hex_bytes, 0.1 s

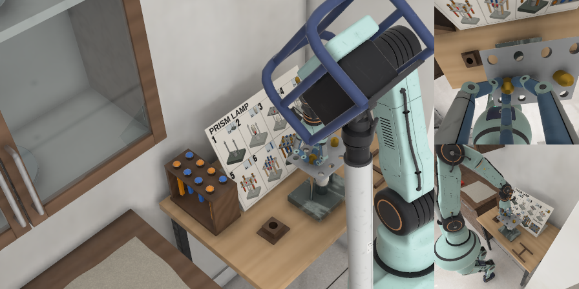R 170 1252 1212, -1 100 0, 100 1 9, 18, tips 0 -15 146, 15 9 146, -16 8 146. Base. Camera 2231, -6 70 72, 100 9 0

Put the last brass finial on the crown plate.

8008008008018007C8F918007B281A86681983379983E840800800800
